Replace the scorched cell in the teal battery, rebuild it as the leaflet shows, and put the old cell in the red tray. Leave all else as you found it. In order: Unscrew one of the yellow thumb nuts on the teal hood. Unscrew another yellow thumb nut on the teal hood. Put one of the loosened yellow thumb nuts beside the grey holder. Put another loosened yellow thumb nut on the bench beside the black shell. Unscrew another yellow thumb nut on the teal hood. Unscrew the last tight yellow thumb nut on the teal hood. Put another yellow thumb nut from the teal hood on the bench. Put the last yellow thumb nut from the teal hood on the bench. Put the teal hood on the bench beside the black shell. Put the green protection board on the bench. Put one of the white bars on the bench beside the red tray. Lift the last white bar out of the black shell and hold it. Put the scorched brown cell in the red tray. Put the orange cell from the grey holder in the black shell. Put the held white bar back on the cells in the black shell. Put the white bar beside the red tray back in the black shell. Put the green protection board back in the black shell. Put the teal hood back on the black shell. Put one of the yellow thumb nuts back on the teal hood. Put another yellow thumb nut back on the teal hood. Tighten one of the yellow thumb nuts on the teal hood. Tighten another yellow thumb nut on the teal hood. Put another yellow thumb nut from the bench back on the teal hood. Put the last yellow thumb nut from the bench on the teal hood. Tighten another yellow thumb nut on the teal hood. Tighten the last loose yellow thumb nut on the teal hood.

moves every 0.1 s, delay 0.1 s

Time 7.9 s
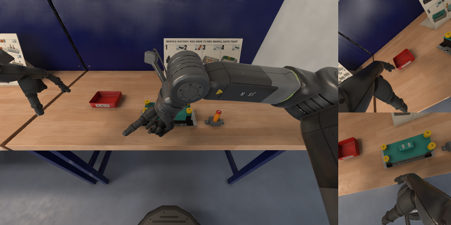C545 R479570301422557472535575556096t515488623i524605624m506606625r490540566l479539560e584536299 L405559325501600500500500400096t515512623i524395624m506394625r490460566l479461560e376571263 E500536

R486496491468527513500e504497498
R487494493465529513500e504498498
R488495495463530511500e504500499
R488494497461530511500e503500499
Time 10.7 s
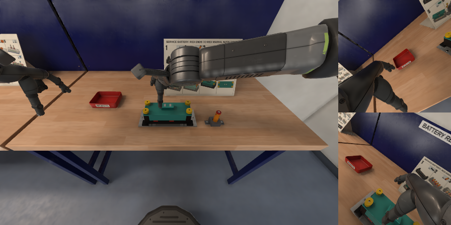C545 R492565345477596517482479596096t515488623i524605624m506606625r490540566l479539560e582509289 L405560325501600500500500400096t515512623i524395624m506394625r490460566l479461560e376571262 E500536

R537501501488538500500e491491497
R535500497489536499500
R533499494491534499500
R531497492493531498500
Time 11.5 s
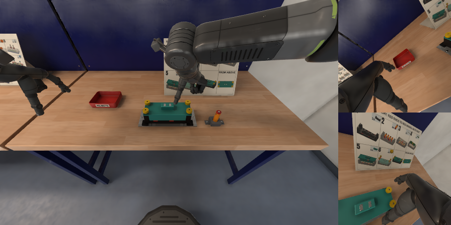C545 R521566341489599505573504568096t515488623i524605624m506606625r490540566l479539560e577504286 L405559325501600500500500400096t515512623i524395624m506394625r490460566l479461560e376571262 E500536

R517493488497519496500
R515493489497516496500
R513493489498514496500
R510493491498511497500
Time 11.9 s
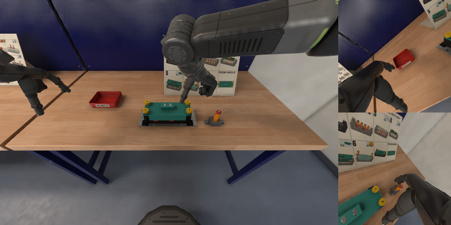C545 R528563335496600502590502544096t515488623i524605624m506606625r490540566l479539560e575502285 L405559325501600500500500400096t515512623i524395624m506394625r490460566l479461560e376571263 E500536

R508495492499509498500e499501501
R507496493499507498500e499502502
R505497495499505498500
R503497497
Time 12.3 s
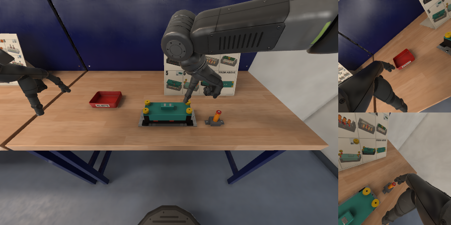C545 R532561332500600501595500531096t515488623i524605624m506606625r490540566l479539560e574501285 L405559325501600500500500400096t515512623i524395624m506394625r490460566l479461560e376571263 E500536

hold
hold
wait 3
R502498498
hold
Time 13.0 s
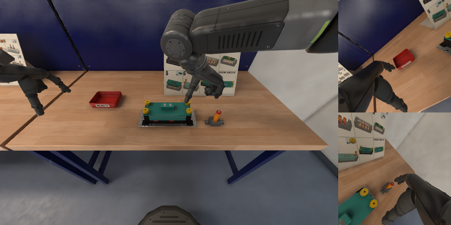C545 R532561331501600500596499529096t515488623i524605624m506606625r490540566l479539560e574501285 L405560325501600500500500400096t515512623i524395624m506394625r490460566l479461560e376571262 E500536

hold
hold
R499502500500502500500t500503501i500494501m500497500 L516502501500515500500t500497501i500506501m500503500e496496495
R498505501500504500500t500509501i500488501m500491500e490499501 L531505504500531500500t500491501i500512501m500509500e494491494
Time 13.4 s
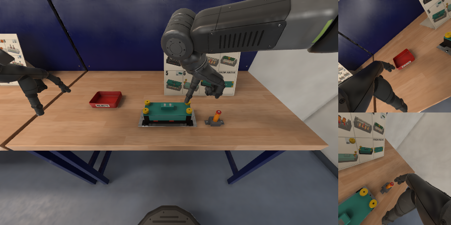C545 R532560331501600500596499529096t515488623i524605624m506606625r490540566l479539560e574501285 L406560325501600500498500400096t515512623i524395624m506394625r490460566l479461560e376571263 E500536

R497507502500505500500t500512501i500486501m500488500e487497501 L539507505500537500500t500488501i500514501m500512500e498491500
R496507503500505500500t500511500i500488500m500488500e487498501 L543507506500538500500t500489500i500512500m500512500e507499512
R496508503500504500500t500511500i500489500m500488500e489501503 L547508506501538499500t500489500i500511500m500512500
R496509503500504500500t500513500i500489500m500488500 L549509506501538499500t500487500i500511500m500512500e518507526
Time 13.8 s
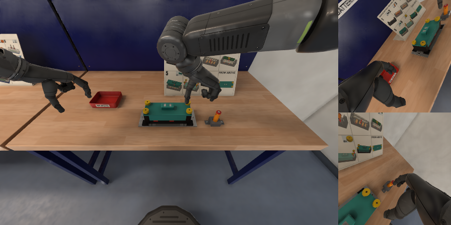C545 R531564333501600500598499522075t515501624i524589626m506593625r490540566l479539560e570501286 L423563327500600499447499415075t515499624i524411626m506407625r490460566l479461560e376568264 E500536

R495508502500505500500t500514500i500489500m500488500 L549509507500538499500t500486500i500511500m500512500e520502528
R495508501501505500500t500512500i500488500m500488500 L548508508500537500500t500488500i500512500m500512500e526502532
R495509502501504500500t500511500i500495500m500488500 L548508508500537500500t500489500i500505500m500512500e529499533
R495509503500504501500t500508500i500494500m500495500 L548506508500538499500t500492500i500506500m500505500e531494533
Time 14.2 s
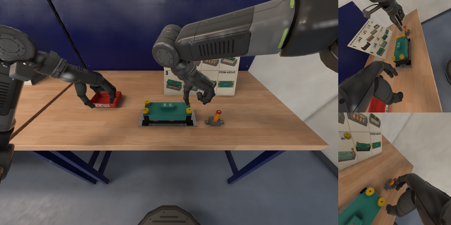C545 R528568334502600500599498516046t515516624i524575626m506578625r490540566l479539560e566502287 L443567330500600499410499456046t515484624i524425626m506422625r490460566l479461560e385570276 E500536

R495508502500505501500t500502500m500495500 L548506508500538499500t500498500m500505500e532490531
R496507501500505500500t500502500 L547508507501537500500t500498500e534488530
R497506501500505500500t500506499i500496499m500495499r500500499l500500499 L547508505501537500500t500494499i499504499m500505499r500500499l500500499e535484528
R497506501500504500500t500501500i500500499m501499500 L546509504501537499500t500499500i500500499m500501500r499500500e537480526
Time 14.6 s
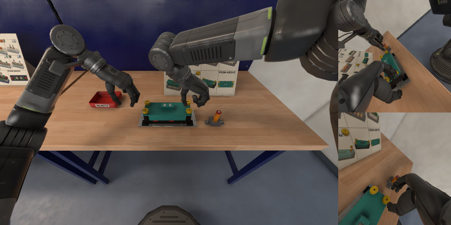C545 R526571335501600500600499509035t515521624i524571626m506572625r490540566l479539560e562505290 L462571333499600498401500510036t515479624i524429626m506428625r490460566l479461560e399566289 E500536

R498506500500504500500t500501500i500501500 L540511505500536499500t500499500i500499500e537480522
R499505499500503500500 L529513504500532500500e532482517
R499503500t500499500m500501500r500500501l500500501 L516509502501520500500t500501500e519488510
hold
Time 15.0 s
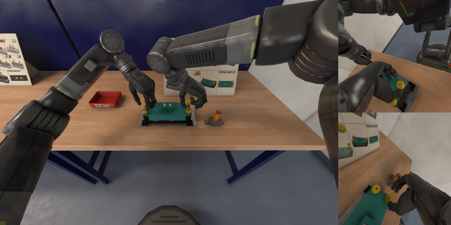C545 R524574335501600499600499504033t515523624i524571625m507571625r490540566l479539559e559507291 L477576335499600498417500556033t515477624i524428625m506429625r490460566l478461559e414558298 E500536

Lr501500500
hold
hold
Ll500500501
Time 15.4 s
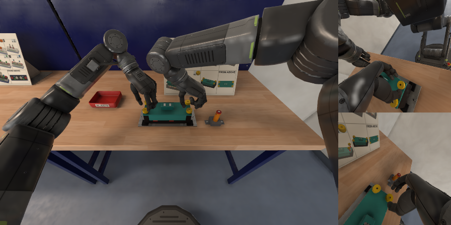C545 R524574335501600500600499504034t515522624i524572625m507571625r490540566l479539560e559507291 L477576335499600499419500558034t515478624i524428625m506429625r490460566l479461559e415556299 E500536

hold
L501498499
R501499498
hold
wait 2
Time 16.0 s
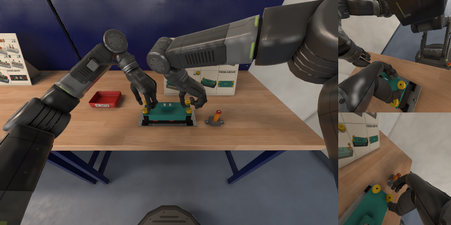C545 R524574335501600500600499504034t515522624i524572625m507571625r490540566l479539560e559507291 L477576335499600499418500558034t515478624i524428625m506429625r491460566l478461560e415556299 E500536

R501502499501506500500 L501502498500506500500e503496501
R500505499501513500500 L500505498500512500500e506491503
R500507498500515500500 L499507498500515500500e507491503
R501507498500515500500 L498508499500515500500e507491503
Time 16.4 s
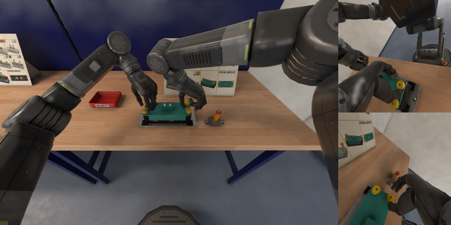C545 R524576335501600500600499492034t515522624i524572625m507571625r490540566l478539560e558508292 L477578335500600499426500567034t515478624i524428625m506429625r491460566l478461560e416555300 E500536

R501506499500515500500 L499507499500514500500e508491503
R501505499500515501500 L500506499500514500500e510490504
R501506498500514501500 L500506499500515500500e511490504
R501506498500513500500 L500506499500514500500e510491503
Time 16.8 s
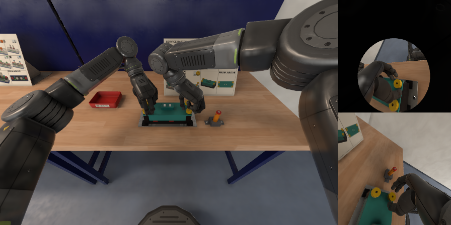C545 R524579335501600500595499470034t515522624i524572625m507571625r490540566l478539560e556512294 L476582335499600499442501581034t515478624i524428625m506429625r491460566l478461560e419551301 E500536

R501503499500509500500 L500503499500508500500e506494502
L500500499
hold
R500499498 L500499499500500501500
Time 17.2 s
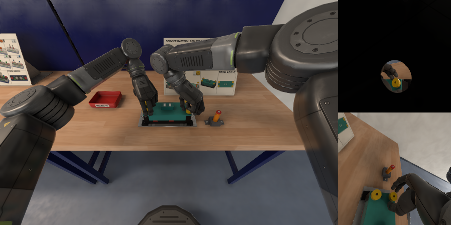C545 R524580334501600500592499460034t515522624i524572625m507571625r490540566l479539560e555514295 L476583335500600499450501587034t515478624i524428625m506429625r491460566l478461560e421548301 E500536

hold
L501499499
Rt500502500i500497500m500497500 Lt500498500i500503500m500503500
Rt500505500i500495500m500495500 Lt500496500i500505500m500505500
Ri500495500 Lt500496500i500505500e500496499
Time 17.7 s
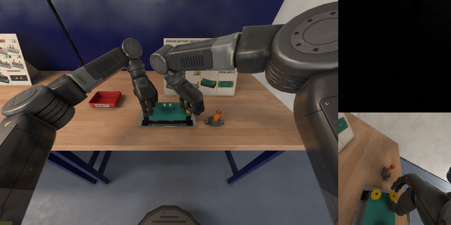C545 R524581334501600500592499460034t515522624i524571625m507571625r490540566l479539560e555514295 L476583335499600499450500587033t515478624i524429625m506430625r491460566l478461560e421548301 E500536

Rt500504500i500495500m500495500 L501499498t500496500i500505500m500505500
Rt500504500i500495500m500495500 Lt500496500i500505500m500505500e499494499
Rt500499500i500495500m500495500 Li500505500m500505500
Ri500495500m500495500 Lt500496500i500506500m501500500
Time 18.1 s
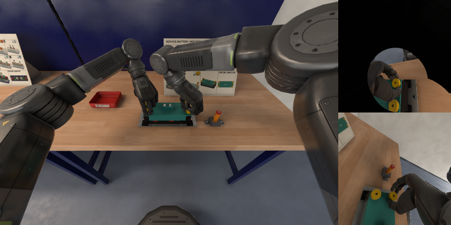C545 R524581334501600500592499460023t515527624i524565626m507565625r490540567l478539560e555514295 L476583335499600499450501587022t515473624i524435626m506436625r491460566l478461560e421546301 E500536

Ri500494500m500494500 Lt500499500i500502499m500501499
R501499500500496500500i500499500m500494500 L500499499500496500500t501492498i499504498m500505498r499499499l501500498
R500499500500477500500t500505499i499497499m500498499r500500499l501500499 L500499499500477500500t501484495i498507497m499509496r500500497
R499499499501456500500t501514497i499494498m499495497r500500497l501500498 L501499498500456500500t501485496m500508497l501500497
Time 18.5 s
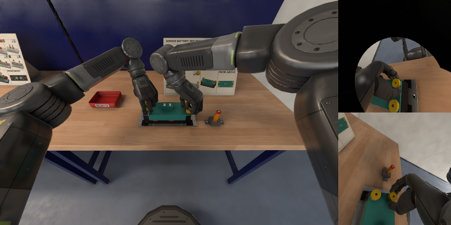C545 R524580334501600499593499462021t515525624i524560626m507560626r490540567l478539560e555514295 L476583335499600499448500586020t515472624i524437625m506436625r490460566l478461560e420546301 E500536

R499499499501445500500t502522494i498490496m499492495l501500497e523482489 L501498498501445500500i499508498r500500497
R500498499500443500500t501521494i498489496m499490495r500500497 L501498498501444500500t502484495i499509497m500508497r500500497l501500497
R501498499500444500500t501521494i498488496m500489495r500500497l500500497e536488488 L501498498500444499500t503482494i499510497m500509497r500500497
R501498499500445500500r500500497 L501498498500444499500t504480493i498510497m499510496r500500497l500500498
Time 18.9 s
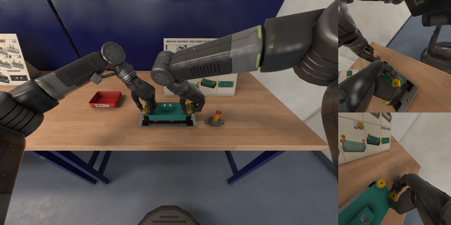C545 R524581335501600500594499534017t516528624i524560625m506560625r491540564l479539557e565508291 L477583335499600499405499530018t514470624i524438625m506438625r490460562l479461557e402548293 E500536

R501498498500447500500r500500497l500500498e543499488 L501497498501447499500r500500497l500500498
R501498499500452501500r500500497l500501498 L501497499501452499500l500500498
R501499499500454501500e543508488 L501498499501454500500m500510496r500499497l500499498
R501499499500455500500t500520493r500501497l500501498 L501498499500454500500
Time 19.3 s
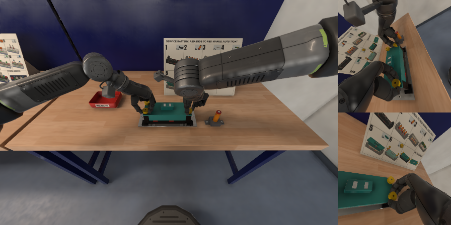C545 R524580336501600500544499590017t516529624i524560626m506560625r491540560l479540555e582507286 L477583335501600499410500456017t515470624i524438625m505438625r491460559l479460554e390543283 E500536

R501499499500455500500 L501498499500455500500e507477501
R501499499500454501500l500501498 L501498499500454500500i498511496r499499499l500499499
R502499498500455501500r499501499l500501498 L501498499500454500500e521478512
R502499498500457501500 L501498499500455500500
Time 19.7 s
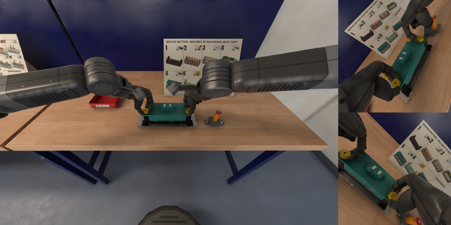C545 R523581337500600501479499598017t516529624i524560626m506560625r491541557l479541553e599513281 L477583336501600499456500410017t515470624i524438625m506438625r490459557l479459552e392535283 E500536

R502499499500459501500 L501498499500458500500r500498499l500499499
R502498499499461501500t500519494i497487495r500501499 L501498499500460500500
R501499499499460500500 L501498499500459501500e536487518
R501499499499461500500 L501498498499460501500
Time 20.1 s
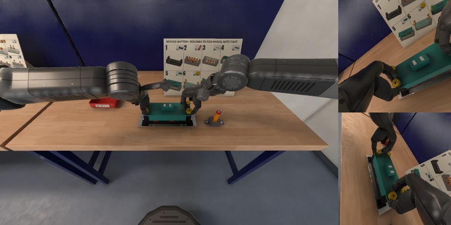C545 R522581337500600501426499567017t516529624i524561626m506561625r490541557l478542551e608523280 L477583336502600501517501401017t515470624i524438625m506438625r490457556l478458551e403529290 E500536

R502499499499460500500e499517508 L500498498499459500500e538487514
R502499499499455500500e487530520 L500500498499455500500e544475508
R501499499499449500500 L500499498499449501500t503482495i498510497m500509497e553463502
R502499500498446500500 L500498499499446501500t502487496i498508498m500506498e552472501
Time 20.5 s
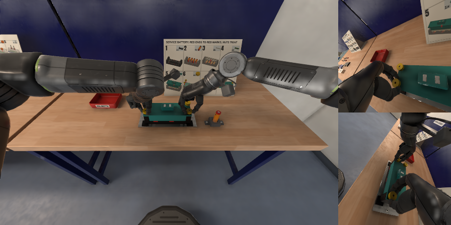C545 R522580336500600501401500513017t516529624i524561626m506561625r490542556l478542551e606533286 L477583336502600501571500430017t515470624i524438625m506438625r490457556l478458551e419521295 E500536

R502499500499444500500 L499498499500444500500t502485495i498509497m500507497e545487503
R501499500499444500500 L499499499500444500500t502482495i498510497m500508497e538499505
R501499499499444499500 L499498499500444500500t502480493i498511496m500509496e534501504
R501499499499458499500 L500498499500459500500t502479493e523501502
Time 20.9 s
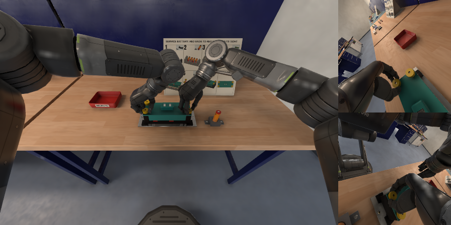C545 R521580336499600501422500438017t516530624i524561626m506561626r490542556l478542551e590540297 L476583336500600502600500503017t516471624i524438625m506439625r490457556l478458551e438513295 E500536

R501499499499482499500 L500498499500483500500
R501499499499496499500
hold
Lt503483495i498508498m500506498
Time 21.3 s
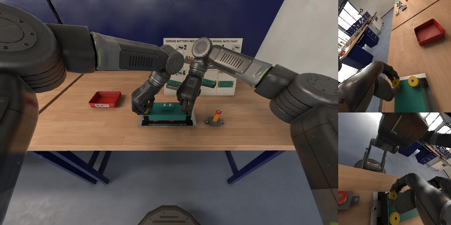C545 R521580335499600500450499413017t515530624i524561626m506561626r490542556l478542551e580540300 L475583336499600501592500539017t515470624i524439625m506439625r490457556l478458551e444513296 E500536

Lt503485496i498507498m500505498
hold
L499498499
Lt502485496
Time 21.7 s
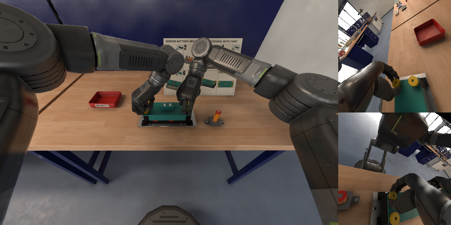C545 R521580335499600500450499413017t515530624i524561626m506561626r490542556l478542551e580540300 L476583336499600501592500538017t516471624i524438626m506438625r490457556l478458551e444513296 E500536

L499497498
hold
L499498499t502483494i498508497m500506497
Lt502481494i498509497m500507497
Rt500512497i498491497m500492497r500501500 Lt501487496i499506498m500505498
Rt500503499i500498499m500498499r500501500 Lt500497500i500501500m500501500
Rt500499500i500501500m500501500r500499500 Lt500501500i500499500m500499500
Rt500499500i500502500m500501500r500499500 Lt500501500i500498500m500498500
R501499499499507499500t500498500i500502500m500502500 L500499499500506500500t500501500i500498500m500497500
R500500499500528499500t500497500i500502500m500502500 L500499499500527500500t501502500i500497500m500497500
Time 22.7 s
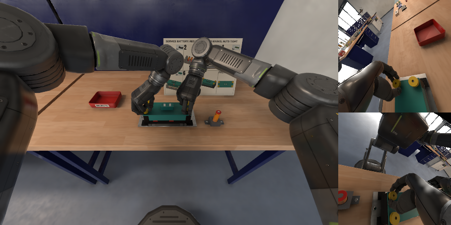C545 R522580335499600500450499413020t515528624i525563626m506563626r490542556l478542551e580540300 L475582336499600501592500538021t515473625i524437626m506437625r490457556l478458551e444513296 E500536

R501500498500547500500t500493500i499508499m500508499r500499502l500499501e543500483 L500499499500547500500t500506500i500492500m500492500r500501502l500501501e484486490
R502499498500556501500t500495500i499509499m500508499r500499506l501497503 L500498498500556500500t500507500r500503503l501502505
R501498498500557501500t500497500i499507499m500507499l500498505e547492474 L500498498500556500500t499504500r500502506l500502503e469486487
R498497499500556501500i500502500m500502500l500499503 L499499499500555499500t499500500r500501504l501502505
